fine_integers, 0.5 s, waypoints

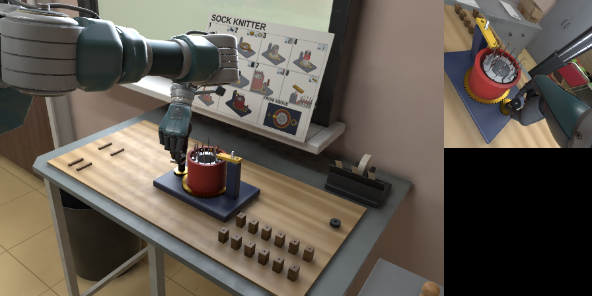R 505 -98 87, 1 0 -100, -96 -27 -1, 14, tips 17 27 124, 15 67 126, 6 45 70, -10 42 62, -21 41 57. Base. Camera -298 -619 636, 79 39 -48, 46 -89 4
50516,-9832,8725,-25009,18893,-64,1418,1662,2702,12445,1472,6717,12562,642,4522,6958,-1014,4176,6184,-2119,4058,5652,0,0,0

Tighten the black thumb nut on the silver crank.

50519,-9841,8729,-25001,18896,-71,300,90,3579,12361,2950,5793,12434,637,4516,6872,-1021,4171,6125,-2079,4062,5672,-2,-17,-1
